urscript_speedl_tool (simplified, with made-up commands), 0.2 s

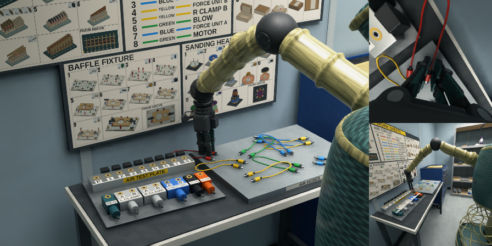R 65 889 1752, 6 100 -3, 43 0 90, 13. Base. Camera 931, -1 41 91, 100 2 0

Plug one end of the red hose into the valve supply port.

speedl(in_tool([-0.012, -0.003, -0.037, -0.02, 0.03, -0.05]), a=5)
rq_move(255)
set_base([0.000, 0.000, 0.00])
